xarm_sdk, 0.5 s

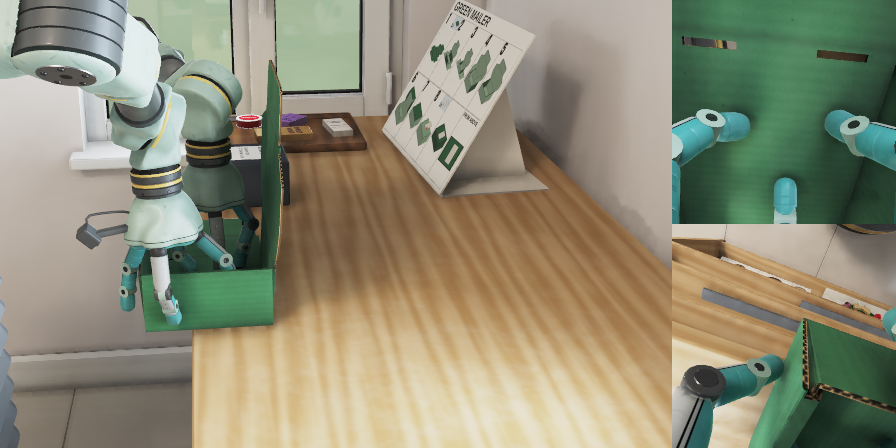R 454 -130 808, 8 -6 -100, 19 98 -5, 98, tips 0 -9 146, 69 42 147, -68 43 145. L 505 34 796, 1 0 -100, 82 58 1, 59, tips 0 41 146, 32 -17 144, -32 -17 145. Base. Camera 494 -1341 1355, 12 93 -34, 99 -13 0
right.set_servo_cartesian([453.7, -130.0, 807.6, -177.3, 5.0, 169.3])
right.set_gripper_position(587)
right.move_thumb(0.0, -9.0, 145.8)
right.move_index(69.4, 42.4, 146.9)
right.move_middle(-68.4, 43.2, 145.0)
left.set_servo_cartesian([505.2, 34.1, 795.9, 179.4, 0.2, 125.2])
left.set_gripper_position(355)
left.move_thumb(0.0, 40.8, 145.8)
left.move_index(31.6, -17.1, 144.5)
left.move_middle(-32.0, -17.3, 144.7)
base.move(0.0, 0.0, 0.0)

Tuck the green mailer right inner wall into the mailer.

right.set_servo_cartesian([453.0, -132.2, 808.0, -174.3, 4.6, 166.1])
right.set_gripper_position(578)
right.move_thumb(0.0, -9.2, 145.9)
right.move_index(68.6, 42.4, 147.2)
right.move_middle(-67.4, 38.6, 146.5)
left.set_servo_cartesian([502.8, 34.5, 785.4, 180.0, -0.2, 125.0])
left.set_gripper_position(423)
left.move_thumb(0.0, 43.4, 146.5)
left.move_index(37.3, -22.0, 146.4)
left.move_middle(-37.4, -21.2, 146.3)
base.move(0.0, 0.1, 0.0)
